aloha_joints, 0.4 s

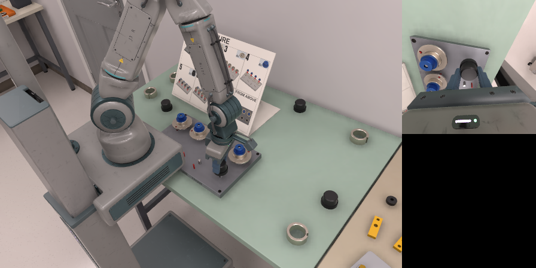R joints 35 27 -26 142 32 26 -15, 216 -232 80, -4 14 -99, -96 -27 0, 38. Torso joints 612. Base. Camera -252 -729 850, 47 56 -68, 68 -72 -12
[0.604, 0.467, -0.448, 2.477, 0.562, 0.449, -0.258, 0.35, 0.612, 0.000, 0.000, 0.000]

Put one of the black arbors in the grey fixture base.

[0.610, 0.471, -0.440, 2.481, 0.570, 0.439, -0.263, 0.25, 0.612, 0.000, 0.000, 0.000]
